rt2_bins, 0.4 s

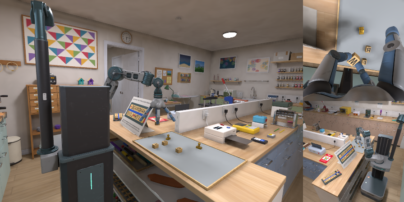R -152 -458 152, 0 -1 -100, -84 55 -1, 21, tips 0 -20 158, 114 0 146, 0 20 157, -114 0 147. Base. Camera -937 173 417, 80 -59 -13, -59 -81 3

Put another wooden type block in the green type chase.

0 179 185 155 128 129 217 246 128 128 128 128 128 128 128 128 128 128 128 128 128 128 128
